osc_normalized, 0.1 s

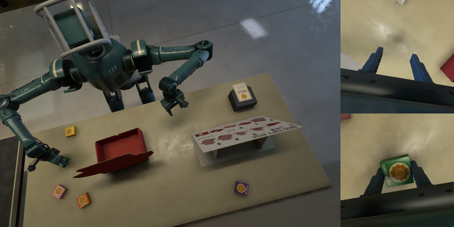R 450 -397 19, 15 -10 -98, -55 -84 0, 56. L 346 326 147, 15 8 -99, 42 -91 0, 60. Base. Camera 691 303 962, -38 -1 -93, 20 97 -10

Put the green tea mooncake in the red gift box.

[0.000, 0.000, 0.019, 0.000, 0.000, 0.000, 0.05, 0.000, 0.000, 0.000, 0.000, 0.000, 0.000, -0.09, 0.000, 0.000, 0.000]
